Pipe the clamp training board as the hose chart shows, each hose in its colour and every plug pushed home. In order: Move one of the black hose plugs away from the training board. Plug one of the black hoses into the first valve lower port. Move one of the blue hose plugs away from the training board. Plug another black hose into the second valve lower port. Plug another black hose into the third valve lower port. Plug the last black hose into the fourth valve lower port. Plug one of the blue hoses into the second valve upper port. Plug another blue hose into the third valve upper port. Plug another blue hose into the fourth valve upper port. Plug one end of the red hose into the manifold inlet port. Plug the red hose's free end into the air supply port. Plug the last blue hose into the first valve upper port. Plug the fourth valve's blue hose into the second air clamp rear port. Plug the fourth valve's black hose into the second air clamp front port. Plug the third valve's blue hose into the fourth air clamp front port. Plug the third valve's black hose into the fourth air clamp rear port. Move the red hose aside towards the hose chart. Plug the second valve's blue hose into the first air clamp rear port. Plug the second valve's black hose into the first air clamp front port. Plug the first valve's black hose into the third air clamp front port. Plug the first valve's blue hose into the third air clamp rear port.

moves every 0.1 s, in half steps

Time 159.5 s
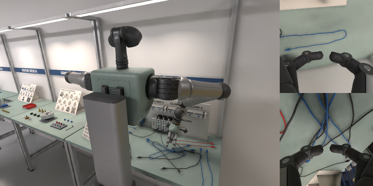C518 R550675494470595492484486402012t500485629i523602629m500514631r477603629e611567452 L417645596507600505434500575011t500515629i523399630m500486631r477399630e365553539

R504502457503466501500
R504502457504466503500
R504500457504464503500e502490499
R504498457503464501500
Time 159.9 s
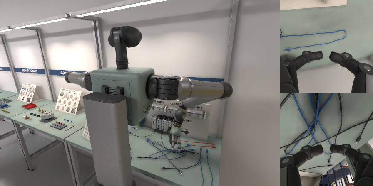C518 R550675486472595487508489401012t500485629i523602629m500514631r477603629e612565450 L417645596507600505434500575011t500515629i523399630m500486631r477399630e365553539

R503496460502466499500
R503496460501466502500
R504496461501464502500
R504496461502464499500
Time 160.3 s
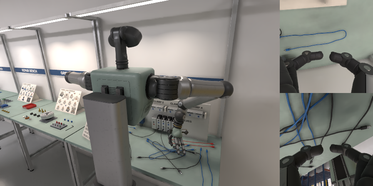C518 R551674476476595480537490408012t500485629i523602629m500514631r477603629e613564450 L417645596507600505434500575011t500515629i523399630m500486631r477399630e365553539

R503494464502464499500
R503494464501464502500
R504494466501464502500
R504492466502464499500
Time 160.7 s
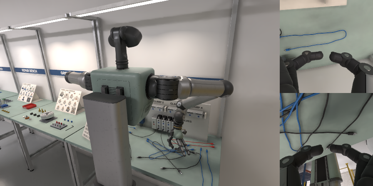C518 R552673469482595476561492421012t500485629i523602629m500514631r477603629e613562450 L417645596507600505434500575011t500515629i523399630m500486631r477399630e365553539

R502492467502464499500
R502492467503464501500e500508496
R503492469501466502500e501510493
R503494469500466500500
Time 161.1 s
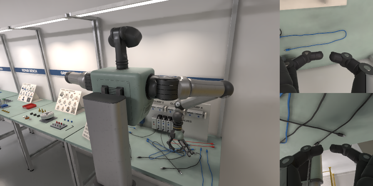C518 R553672463488596473578493438012t500485629i523602629m500514631r477603629e613563449 L417645596507600505434500575011t500515629i523399630m500486631r477399630e365553539

R503494469502464499500
R503494469503464501500
R502494470501464502500
R503496469501464502500
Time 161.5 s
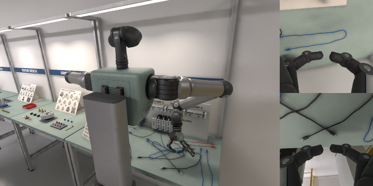C518 R553671456496596472594494465012t500485629i523602629m500514631r477603629e612563451 L417645596507600505434500575011t500515629i523399630m500486631r477399630e365553539

R503500469503464501500
R503502469503466501500
R503504469502466499500
R503516469500464500500
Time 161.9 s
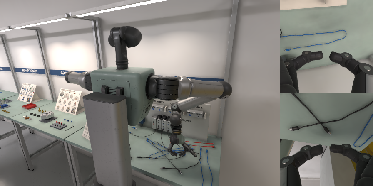C518 R554672449503596473599494492012t500485629i523602629m500514631r477603629e612565451 L417645596507600505434500575011t500515629i523399630m500486631r477399630e365553539

R503530471501466502500
R501548481501478502500e493542492
R500558488500490500500e494550485
R501552493
